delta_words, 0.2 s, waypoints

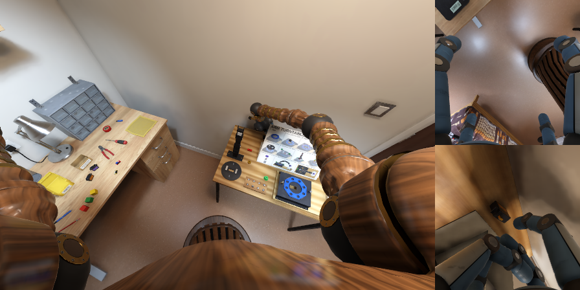R 391 901 712, 49 87 2, 87 -49 5, 0, tips 0 33 119, 28 0 179, 0 -4 154, -27 0 179. L -661 567 -196, 1 100 1, 19 -1 98, 195, tips 0 110 179, 110 0 179, 0 -110 179, -110 0 179. Base. Camera 988, 0 84 55, 100 0 0

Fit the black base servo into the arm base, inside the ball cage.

R right 4 down 1 away 1 tipaway 0t500501503i500500500m500491493r500500500 L right 0 B500500500
